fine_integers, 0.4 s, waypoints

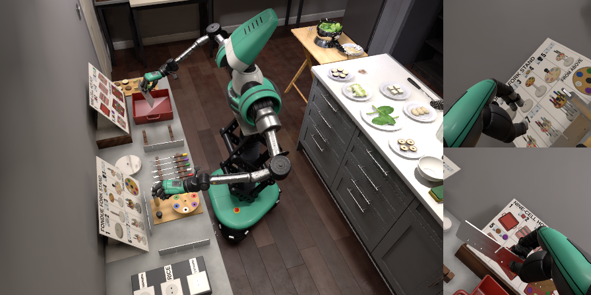R 520 -343 237, 51 14 -85, 82 22 53, 0, tips 16 41 124, 24 53 124, 6 53 124, -10 43 56, -22 42 51. L 555 405 216, 62 -1 -78, -75 26 -60, 25, tips 15 -27 125, 24 -67 126, 6 -67 125, -10 -40 66, -21 -39 59. Base. Camera 515 1264 1435, -19 -65 -74, -96 28 0
51958,-34292,23742,16623,21688,6255,0,1558,4117,12363,2403,5306,12446,558,5301,12437,-1042,4307,5570,-2215,4219,5079,55497,40497,21635,-15499,20319,-5502,2543,1537,-2666,12466,2357,-6716,12553,647,-6702,12543,-1010,-4027,6589,-2104,-3876,5930,0,0,0

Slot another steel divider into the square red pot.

51982,-34286,23791,16623,21687,6259,56,1761,5922,11630,2179,4445,12082,507,4463,11993,-1063,4337,5559,-2174,4217,5069,58343,38167,14814,-18432,20130,-5561,2182,1536,-2863,12416,2355,-6526,12503,645,-6512,12492,-1021,-4049,6609,-2070,-3876,5934,12,31,0
